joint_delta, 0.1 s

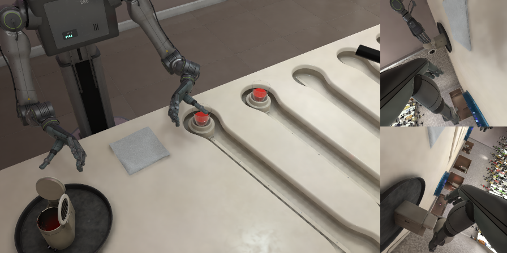R joints 19 11 117 7 -55 -76, 737 -303 170, 82 -52 -23, 53 85 -2, 114, tips 17 -13 146, 25 124 148, 5 124 149, -15 125 145, -33 120 124. L joints 20 21 108 56 -50 -107, 745 238 163, 98 0 -21, 0 100 0, 114, tips 18 13 147, 25 -122 149, 4 -125 150, -15 -125 145, -32 -119 124. Torso joints 825. Camera 1661 -295 1251, -59 34 -73, 50 87 0

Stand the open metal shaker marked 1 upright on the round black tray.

done
